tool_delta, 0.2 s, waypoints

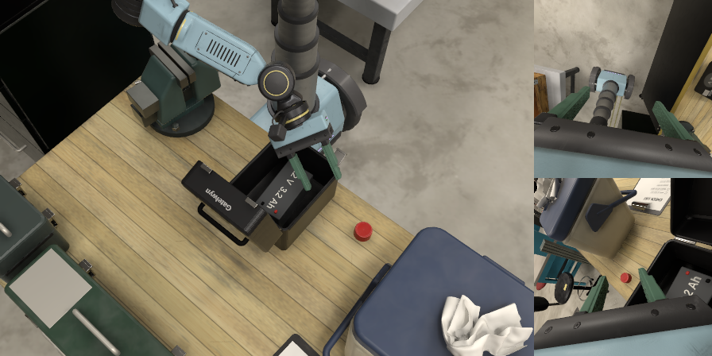R 96 942 516, 42 64 -65, -89 43 -14, 54. L 302 807 954, 0 100 0, -65 0 -76, 110. Camera 1123, -1 88 48, 100 1 0

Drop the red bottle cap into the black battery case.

R503486515490497500504 L500500500
